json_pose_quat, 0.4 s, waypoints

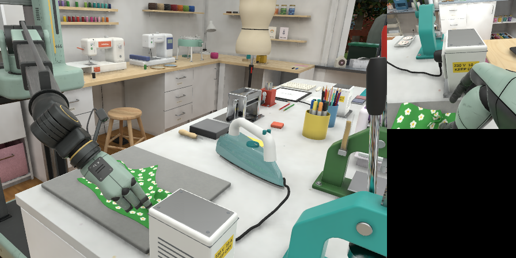R 952 -234 76, 15 56 -82, 96 -29 -2, 23, tips 15 21 124, 15 74 125, 7 44 75, -10 40 66. Camera 1362 -622 450, -55 76 -35, 80 59 3
{"arm": {"position": [0.952, -0.234, 0.076], "rotation": [0.190, -0.767, -0.566, -0.236], "gripper": 0.023, "thumb": [0.015, 0.021, 0.124], "index": [0.015, 0.074, 0.125], "middle": [0.007, 0.044, 0.075], "ring": [-0.010, 0.040, 0.066]}}

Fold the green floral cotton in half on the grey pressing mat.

{"arm": {"position": [0.900, -0.179, 0.125], "rotation": [0.125, -0.865, -0.459, -0.161], "gripper": 0.024, "thumb": [0.015, 0.020, 0.124]}}
